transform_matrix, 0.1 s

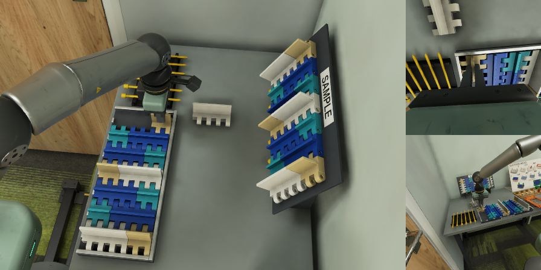R 409 441 876, 0 0 -100, 0 -100 0, 6. Base. Camera 570 -123 1695, -5 53 -84, 99 10 0
matrix: 1.000 0.003 0.001 0.409 0.003 -1.000 0.000 0.441 0.001 0.000 -1.000 0.876; gripper: 0.006
base: 0.000 0.000 0.000

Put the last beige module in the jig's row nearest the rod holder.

matrix: 1.000 0.003 0.002 0.409 0.003 -1.000 0.000 0.441 0.002 0.000 -1.000 0.875; gripper: 0.022
